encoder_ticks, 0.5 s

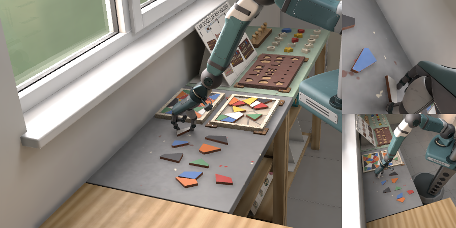R joints -45 59 96 -12 -18, 487 437 16, 16 -10 -98, 51 86 -1, 21, tips 15 22 124, 15 72 126, 7 44 74. Torso joints 661. Base. Camera -1030 974 866, 85 -28 -44, -34 -94 -8
1532,2718,3136,1907,1844,21,15,22,124,15,72,126,7,44,74,661,0,0,2048

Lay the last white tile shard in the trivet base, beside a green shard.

1516,2722,3155,1837,1654,21,15,22,124,15,72,125,6,44,73,661,0,0,2048
